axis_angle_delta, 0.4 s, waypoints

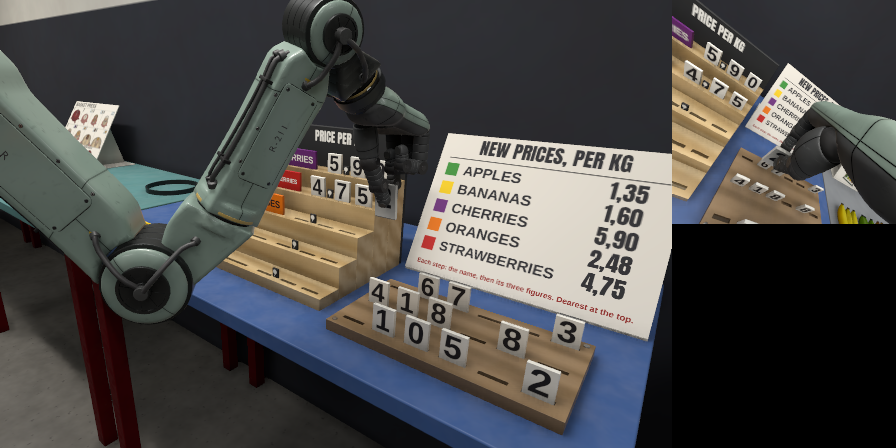R 623 -162 211, 14 2 -99, 97 17 14, 0, tips 19 47 149, 22 67 151, 8 52 81, -14 49 73. Base. Camera 189 -633 369, 56 77 -31, 81 -58 2

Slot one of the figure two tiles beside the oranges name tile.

position: -0.4 14.7 -0.2; rotation: 0.15 0.96 -0.23 1.1; thumb: 0.1 0.7 -0.2; index: 0.1 -0.7 -0.2; middle: 0.0 0.0 0.0; ring: 0.0 0.0 0.0
base: 0.0 0.0 0.0
